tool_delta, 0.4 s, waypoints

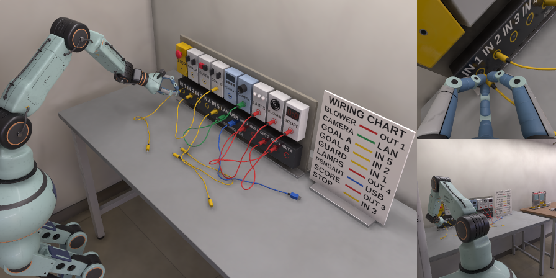R -150 958 1683, 83 50 24, -28 76 -59, 7, tips 0 -9 143, 12 3 145, -12 3 145. Base. Camera 1044, 0 59 81, 100 1 0

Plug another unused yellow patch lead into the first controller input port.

R499501502500500500493t500501500i490498495m511499495 B500500500
